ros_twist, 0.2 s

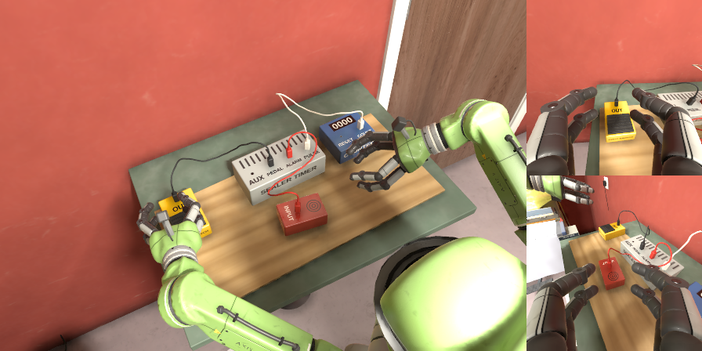R 472 -22 195, 41 75 -51, 88 -48 0, 51, tips 19 -34 147, 18 33 147, -18 33 147, -18 -33 147. L 572 376 210, 94 -13 -32, -14 -99 0, 49, tips 18 33 147, 18 -32 147, -18 -33 147, -18 32 147. Base. Camera 25 379 956, 56 -23 -80, -47 -88 -8

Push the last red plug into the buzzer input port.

right_twist: {linear: {x: -0.006, y: -0.019, z: 0.016}, angular: {x: -0.05, y: 0.05, z: 0.02}}
right_gripper: {position: 0.055}
right_thumb: {thumb_x: 0.000, thumb_y: 0.000, thumb_z: 0.000}
right_index: {index_x: 0.000, index_y: 0.000, index_z: 0.000}
right_middle: {middle_x: 0.000, middle_y: 0.000, middle_z: 0.000}
right_ring: {ring_x: 0.000, ring_y: 0.000, ring_z: 0.000}
left_twist: {linear: {x: 0.000, y: 0.000, z: 0.000}, angular: {x: 0.00, y: 0.00, z: 0.00}}
left_gripper: {position: 0.050}
left_thumb: {thumb_x: 0.000, thumb_y: 0.000, thumb_z: 0.000}
left_index: {index_x: 0.000, index_y: 0.000, index_z: 0.000}
left_middle: {middle_x: 0.000, middle_y: 0.000, middle_z: 0.000}
left_ring: {ring_x: 0.000, ring_y: 0.000, ring_z: 0.000}
cmd_vel: {linear: {x: 0.000, y: 0.000}, angular: {z: 0.00}}
